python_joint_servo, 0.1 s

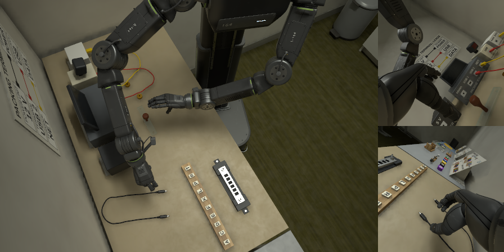R joints 24 60 -47 76 -100 29 171, 513 -397 123, -2 13 -99, 98 18 1, 37, tips 13 14 105, 20 64 105, 5 64 105, -9 34 55, -18 33 50. L joints 38 -13 -112 61 -133 -20 168, 220 -334 144, 5 -74 -67, 20 67 -72, 81, tips 13 10 103, 18 -89 104, 3 -90 105, -11 -90 102, -24 -88 86. Torso joints 867. Base. Camera 806 -312 1198, -41 7 -91, 16 99 1
right.servo_j([0.413, 1.041, -0.816, 1.325, -1.752, 0.510, 2.991])
right.gripper.move(0.037)
right.move_thumb(0.013, 0.014, 0.105)
right.move_index(0.020, 0.064, 0.105)
right.move_middle(0.005, 0.064, 0.105)
right.move_ring(-0.009, 0.034, 0.055)
right.move_little(-0.018, 0.033, 0.050)
left.servo_j([0.665, -0.222, -1.955, 1.071, -2.329, -0.343, 2.929])
left.gripper.move(0.081)
left.move_thumb(0.013, 0.010, 0.103)
left.move_index(0.018, -0.089, 0.104)
left.move_middle(0.003, -0.090, 0.105)
left.move_ring(-0.011, -0.090, 0.102)
left.move_little(-0.024, -0.088, 0.086)
torso.move(0.867)
base.move(0.000, 0.000, 0.000)

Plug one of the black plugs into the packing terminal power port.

right.servo_j([0.328, 0.866, -0.603, 1.197, -1.966, 0.558, 3.041])
right.gripper.move(0.038)
right.move_thumb(0.013, 0.015, 0.104)
right.move_little(-0.018, 0.033, 0.049)
left.servo_j([0.666, -0.224, -1.958, 1.068, -2.329, -0.346, 2.932])
left.move_middle(0.003, -0.089, 0.105)
